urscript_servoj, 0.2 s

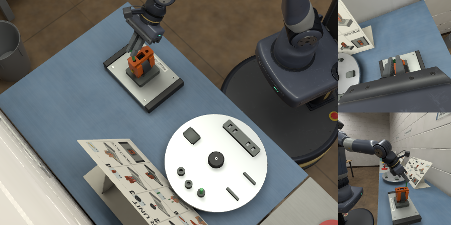R joints 19 26 69 24 55 -43, 632 -112 156, 59 16 -79, 27 -96 1, 9. Torso joints 391. Base. Camera 842 655 1482, -15 -37 -92, -90 44 -2
servoj([0.3254, 0.4470, 1.1972, 0.4275, 0.9684, -0.7483])
rq_move(235)
set_torso([0.391])
set_base([0.000, 0.000, 0.0000])

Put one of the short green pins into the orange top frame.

servoj([0.3276, 0.4458, 1.2089, 0.4317, 0.9599, -0.7558])
rq_move(254)
